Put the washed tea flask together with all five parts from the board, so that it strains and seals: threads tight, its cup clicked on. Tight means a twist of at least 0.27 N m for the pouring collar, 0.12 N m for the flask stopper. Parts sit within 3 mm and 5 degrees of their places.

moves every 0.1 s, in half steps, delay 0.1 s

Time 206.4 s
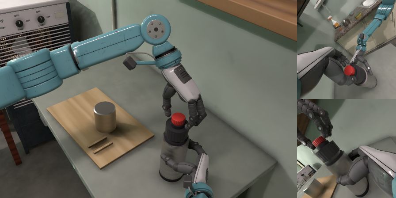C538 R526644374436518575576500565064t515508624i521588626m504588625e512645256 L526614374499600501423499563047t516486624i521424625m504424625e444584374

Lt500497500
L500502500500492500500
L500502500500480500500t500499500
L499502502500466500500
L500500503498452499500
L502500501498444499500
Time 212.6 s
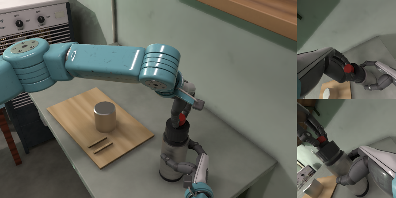C538 R526644374436518575576500565064t515509624i521588626m504588625e512645256 L527615376499600500449500414026t516475624i521434625m503434625e444579373

L502504501500522500500t500479494
L500504500500522500500
L500504500500522500500
L502502501499522502500
L502504501499520502500
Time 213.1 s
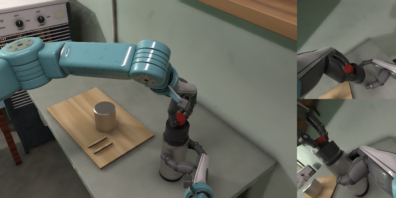C538 R526644374436518575576500565064t515509624i521588626m504588625e512645256 L527615375500600500433500426026t516475624i521434625m503434625e440580377

L502504501500520500500
L500504500500522500500
L500504500500522500500
L502502501500522500500
L502502501500520500500
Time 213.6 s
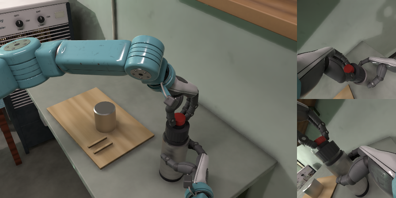C538 R526644374436518575576500565064t515509624i521588626m504588625e512645256 L527615375499600500421500439026t516475624i521434625m503434625e437581380

L502504501500520500500
L500504500500522500500
L500504500500522500500
L500502500500522500500
L500502500499522502500
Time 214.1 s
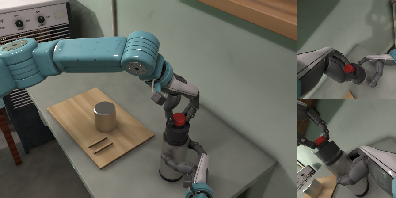C538 R527644374436518575576500565064t515509624i521588626m504588625e512645256 L527615375500600501410500457026t516475624i521434625m503434625e435583382

L502504501498520499500
L502504501498520499500
L500502500500522500500
L502502501500522500500
L502504501500522500500
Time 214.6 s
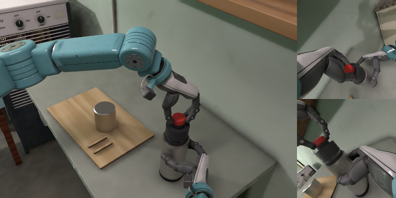C538 R527644374436518575576500565064t515509624i521588626m504588625e512645256 L526615375500600500403500476026t516475624i521434625m503434625e433584383

L502504501500520500500
L500502500500520500500t500479494m501507497
L500502500500522500500
L502504501500522500500
L503502500500520500500
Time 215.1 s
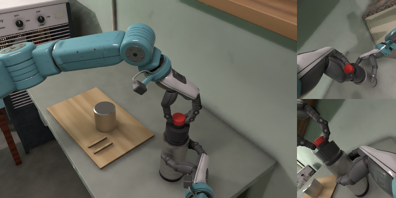C538 R527644374436518575576500565064t515509624i521588626m504588625e512645256 L526615375500600500400500495026t516476624i521434625m504434625e433586383

L501502498500520500500
L501504498500522500500
L500504500500522500500
L502502501500522500500
L503502500500522500500
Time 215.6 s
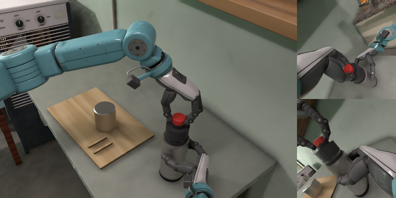C538 R527644374436518575576500565064t515509624i521588626m504588625e512645256 L526615375500600501401500514026t515476624i521434625m504434625e434587383

L501502498500520500500
L500504500500520500500
L500502500499522502500
L503502500499522502500
L503504500500522500500
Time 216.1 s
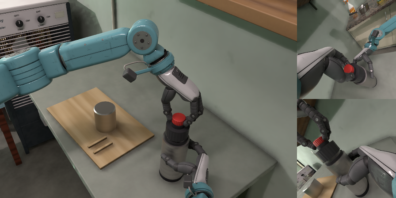C538 R527644374436518575576500565064t515509624i521588626m504588625e512645256 L526615375500600500405500531026t515476624i521434625m504434625e436587381

L501502498500520500500
L500502500500520500500
L500504500500522500500
L501502498500522500500
L501502498500522500500
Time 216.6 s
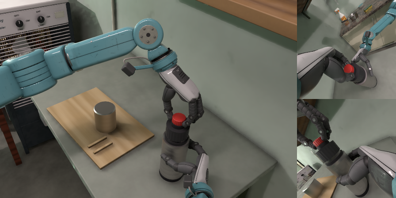C538 R527644374436518575576500565064t515509624i521588626m504588625e512645256 L526615375500600500414500551026t516476624i521434625m504434625e439587378

L501502498500522500500
L501502498502518501500
L501502498502510501500
hold
hold
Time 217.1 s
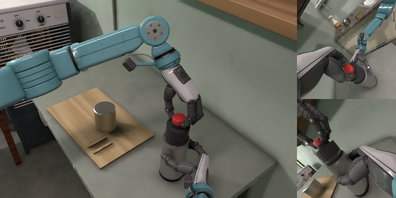C538 R527644374436518575576500565064t515509624i521588626m504588625e512645256 L526615375500600501422499563026t515476624i521434625m504434625e443585374

Lt499487497i500507498m500504498
Lt500498500i500501500m500501500
Lt500501500i500499500m500499500
Lt500501500i500498500m500498500
Lt500501500i500498500m500497500
Lt500501500i500497500m500497500
Lt500506499i500492500m500492500
Lt499506499
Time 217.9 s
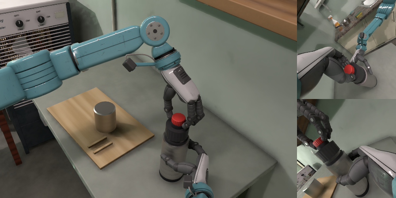C538 R526644374436518575576500565064t515509624i521588626m504588625e512645256 L526615375500600501422499563034t516480625i522431625m504431625e444585374

Li499494500m500494500
Lt500501500
L500500500500496500500
L502502501498488499500t500498500i500499500
L500502503499474502500
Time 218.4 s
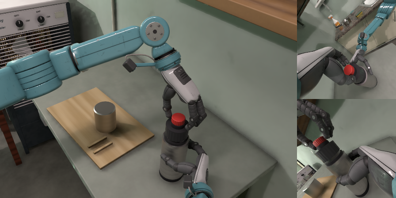C538 R526644374436518575576500565064t515509624i521588626m504588625e512645256 L526615374500600501421499561045t515484624i521424625m504424625e443585375

L500500503499458502500t500499500
L500498500500448500500
L500500500500444500500
L500500500500444500500
L500498500498444499500
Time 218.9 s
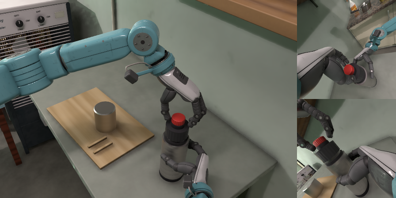C538 R526644374436518575576500565064t515509624i521588626m504588625e512645256 L526615375499600500403499523044t515483624i521423625m504424625e436588381

L500498500498442499500e485486511
L500500500500442500500
L500500500500444500500
L500498500500444500500
L502498501500442500500
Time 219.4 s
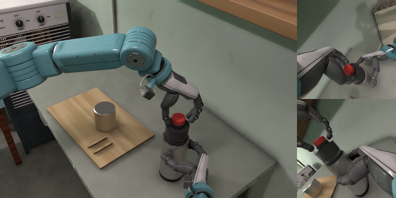C538 R526644374436518575576500565064t515509624i521588626m504588625e513645256 L526615375499600500404499471044t515483624i521423625m504424625e433585383

L502498501500442500500
L500500500500444500500
L500500500500444500500
L500500500500442500500
L500500503500442500500e536482467
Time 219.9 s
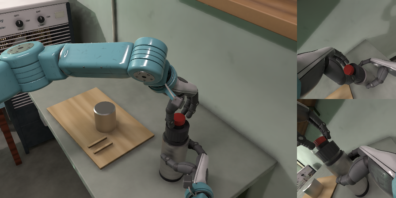C538 R526644374436518575576500565064t515509624i521588626m504588625e513645256 L527615375500600499428499431044t515483624i521423625m504424625e439583378

L500500503502444501500
L500498500500444500500
L498500499500444500500
L500500500500444500500
L500500500500450503500e537484447
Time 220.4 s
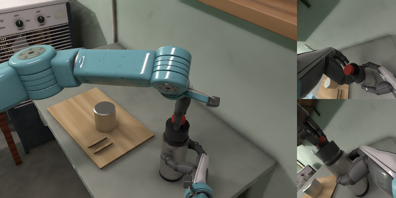C538 R526644374436518575576500565064t515509624i521588626m504588625e512645256 L527615376500600499478499403044t515483624i521423625m504424625e449580368

L500500500500464503500
L500498500502478501500
hold
L500500500501498498500
hold
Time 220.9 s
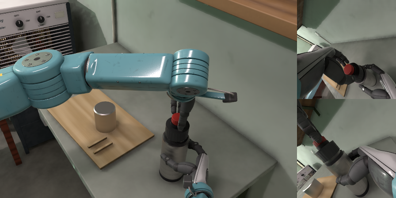C538 R526644374436518575576500565064t515509624i521588626m504588625e512645256 L527615376499600499502499400044t515483624i521423625m504424625e455578359

hold
Lt500496500i500504500m500504500
hold
Lt500496500i500504500m500504500
Lt500497500i500504500m500504500
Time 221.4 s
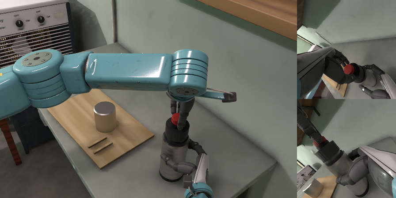C538 R526644374436518575576500565064t515509624i521588626m504588625e512645256 L527615376500600499502499400038t515480624i521427625m504427625e455578360

Lt500497500i500504500m500504500
Lt500497500i500504500m500504500
Lt500497500i500504500m500504500
Lt500497500i500504500m500504500
Lt500501500i500499500m500504500
Lt500495499i500503499m500501499
Lt501485497i500509498m500503499
Lt501480495i500513497m501505498
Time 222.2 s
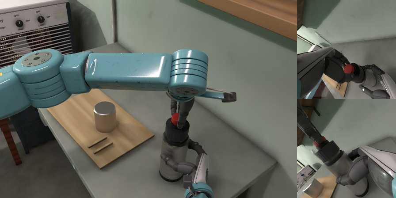C538 R526644374436518575576500565064t515509624i521588626m504588625e512645256 L527615376500600499502499400030t515477624i521431625m504433625e455578360

hold
Lt501481495i499513497m501507498
Lt501485496i499511497m500506498
hold
Li499510497
L500502500500502500500t501484496
L500502500500508500500
Rt501537492i500476498m500485497 L500502500499514502500
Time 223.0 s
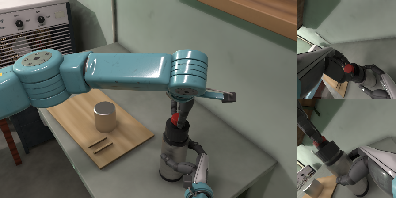C538 R526644374436518575576500565064t515509624i521588626m504588625e512645256 L527615376500600499501499400027t516475624i521433625m504433625e454578360

L502504501499516502500
L502502501500514500500
L500502500500514500500t501482495i499512497m500506498
L500502500498514499500t502479494i499513496m500507498
L500502500498516499500t502477493i499515495m501508497
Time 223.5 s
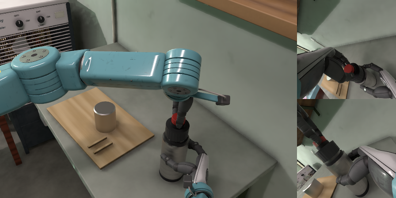C538 R526644374436518575576500565064t515509624i521588626m504588625e512645256 L527615376499600499489499401027t516475624i521433625m504434625e452578364

L500502500500516500500
L500502500500514500500i500515496
L500502500500514500500m500507498
L500502500500516500500
L502502501500516500500
